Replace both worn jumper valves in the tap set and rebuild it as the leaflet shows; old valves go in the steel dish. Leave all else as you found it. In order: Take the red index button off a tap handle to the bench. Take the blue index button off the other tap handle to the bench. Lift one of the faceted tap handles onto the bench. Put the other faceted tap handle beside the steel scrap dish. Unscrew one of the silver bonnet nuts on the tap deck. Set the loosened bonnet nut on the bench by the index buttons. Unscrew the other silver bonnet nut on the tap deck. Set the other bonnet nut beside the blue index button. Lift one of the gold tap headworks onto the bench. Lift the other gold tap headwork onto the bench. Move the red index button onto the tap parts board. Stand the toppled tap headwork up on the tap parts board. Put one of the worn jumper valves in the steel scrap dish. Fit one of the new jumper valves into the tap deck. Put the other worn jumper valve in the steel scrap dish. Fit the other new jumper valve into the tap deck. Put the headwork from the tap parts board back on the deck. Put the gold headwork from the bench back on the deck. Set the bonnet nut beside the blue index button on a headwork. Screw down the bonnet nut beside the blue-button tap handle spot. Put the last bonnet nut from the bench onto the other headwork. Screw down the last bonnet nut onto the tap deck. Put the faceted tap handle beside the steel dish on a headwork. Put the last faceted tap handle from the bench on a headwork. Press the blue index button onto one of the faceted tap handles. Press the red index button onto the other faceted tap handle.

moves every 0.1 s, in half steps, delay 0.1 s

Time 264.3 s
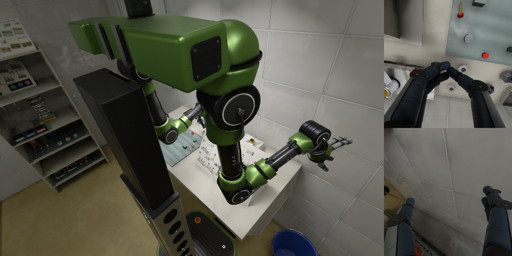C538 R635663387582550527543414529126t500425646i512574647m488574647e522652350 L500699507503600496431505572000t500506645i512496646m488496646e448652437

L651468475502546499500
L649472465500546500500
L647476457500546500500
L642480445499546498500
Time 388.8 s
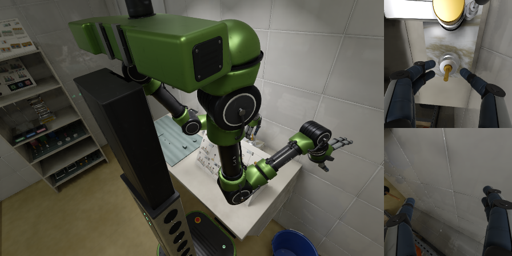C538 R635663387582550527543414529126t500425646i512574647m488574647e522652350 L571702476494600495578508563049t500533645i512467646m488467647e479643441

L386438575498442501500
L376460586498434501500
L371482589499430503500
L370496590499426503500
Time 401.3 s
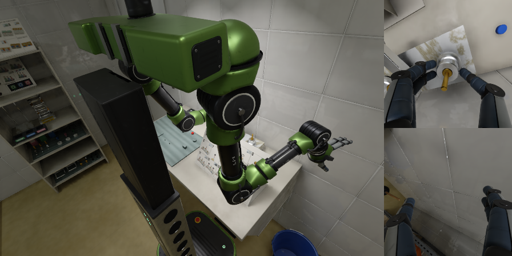C538 R635663387582550527543414529126t500425646i512574647m488574647e522652350 L537710513504599491466510593044t500531645i512470647m488470646e471644451

L495496499501364502500
L495496499501380502500
L495496499499402503500
L496498500499434503500
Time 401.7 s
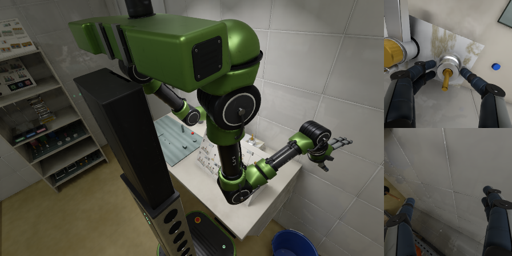C538 R635663387582550527543414529126t500425646i512574647m488574647e522652350 L537710513509600496412510547047t500533646i512469647m488469646e478639456

L497498499
hold
hold
hold
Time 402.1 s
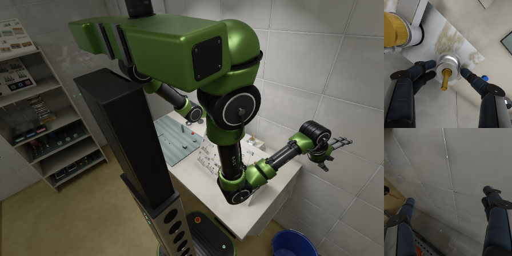C538 R635663387582550527543414529126t500425646i512574647m488574647e521652350 L537710513508600498403509521047t500533646i512469647m488469646e481637459

hold
Lt500495500i500504500m500504500
Li500505500m500505500
Lt500495500
Lt500494500i500505500m500505500
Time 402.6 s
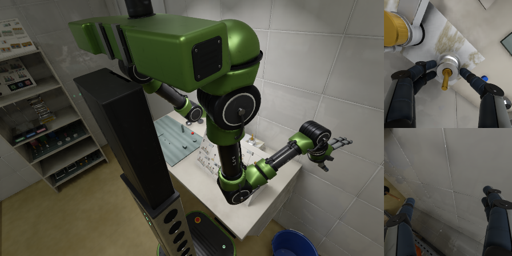C538 R635663387582550527543414529126t500425646i512574647m488574647e521652350 L537710513508600498402509520041t500530646i512471647m488471646e481636459

Lt500494500i500505500m500505500
Lt500500499i500501500
Lt500496498i500503499m500502499
Lt500489497i500507498m500506498
Lt500483495i500512497m500510497
Lt500482495i500513497m500512497
L497498499502504499500
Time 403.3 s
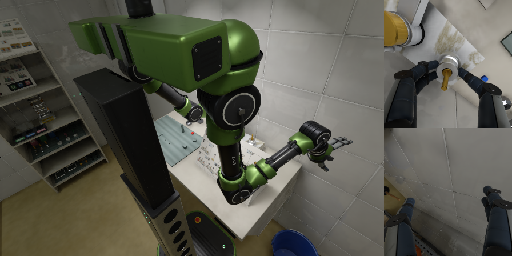C538 R635663387582550527543414529126t500425646i512574647m488574647e521652350 L537710513508600498403509521034t500526645i512474646m488475646e481636459

L497498499500520500500
L498498501499544498500i500513496
L500498500499576498500
L500500500502604499500
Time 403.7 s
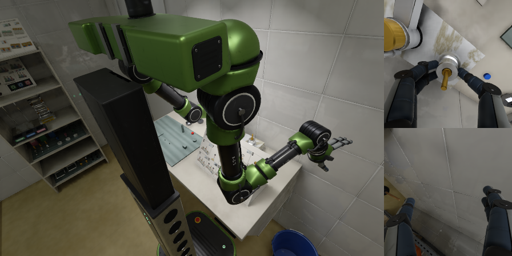C538 R635663387582550527543414529126t500425646i512574647m488574647e521652350 L537710513508600497406509533033t500525645i512474647m488475646e480637458

L500500500502624499500
L500498500502636499500
L500498500503642501500
L500498500503644501500
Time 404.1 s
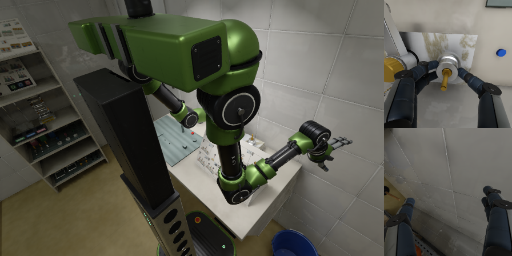C538 R635663387582550527543414529126t500425646i512574647m488574647e521652350 L537710513506600492444510583033t500525645i512475646m488476646e475641454

L500500500502644499500
L500500500502640499500
L500498500503624498500
L500498500503602498500
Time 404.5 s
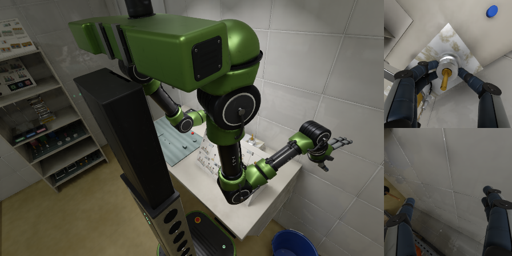C538 R635663387582550527543414529126t500425646i512574647m488574647e522652350 L538710513498599490517510598033t500525645i512474646m488476646e468645449

L498498501502566496500
L498498501501536497500
hold
hold
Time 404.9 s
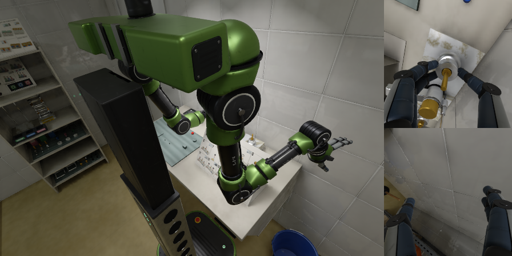C538 R635663387582550527543414529126t500425646i512574647m488574647e522652350 L538710513496600493550508586033t500525645i512474646m488475646e464647448

hold
hold
L497498499500496500500t500489496i500511497m500509497
L497498499500488500500t500496499i500504499m500503499
L496498500500470500500t500501500i500499500m500499500
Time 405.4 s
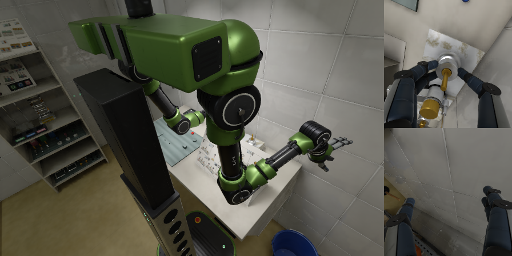C538 R635663387582550527543414529126t500425646i512574647m488574647e522652350 L538710513496600493551508585033t500525645i512474646m488475647e464647448

L496498500500450500500t500502500i500498500m500498500
L496498500500420500500t500503500i500497500m500497500
L496498500500396500500t500504500i500496500m500496500
L496498500500378500500t500505500m500496500
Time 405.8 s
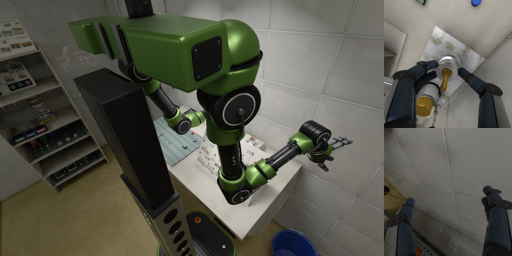C538 R635663387582550527543414529126t500425646i512574647m488574647e522652350 L537710513497600491531509595039t500528645i512472647m488472647e465646448

L496498500500368500500
L497498499500362500500t500502500
L497498499501360502500
L496498500501360502500
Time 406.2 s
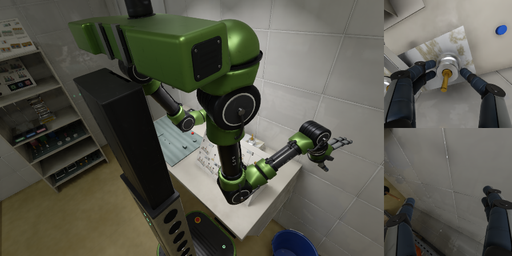C538 R635663387582550527543414529126t500425646i512574647m488574647e522652350 L537710513504599491466510593046t500532645i512469647m488469647e471644451

L496498500501364502500
L495496499501380502500
L495496499499402503500
L495496499499436503500
